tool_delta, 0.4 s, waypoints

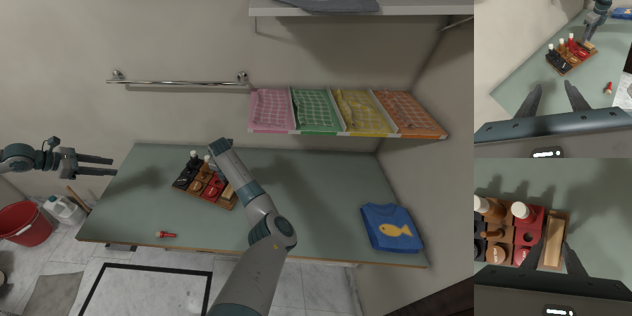R -49 764 607, 9 98 19, 91 0 -42, 49. L -511 614 581, 63 65 44, 57 0 -82, 60. Base. Camera 834, -2 71 71, 100 3 0

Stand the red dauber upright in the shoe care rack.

R473485475511503472500 L500500500500500500500 B501500500
